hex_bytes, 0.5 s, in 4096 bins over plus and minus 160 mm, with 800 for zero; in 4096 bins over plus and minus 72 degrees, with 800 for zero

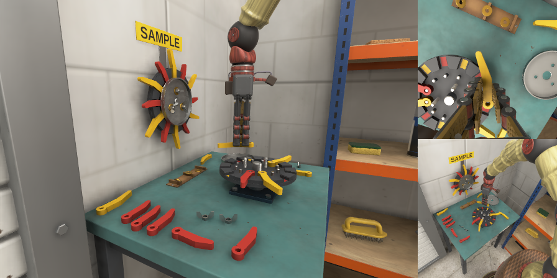R 93 135 644, 1 100 1, 6 -1 100, 16. Base. Camera 260, 0 21 98, 100 0 0

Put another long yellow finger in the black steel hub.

9825D3925804805A63ECB800800800
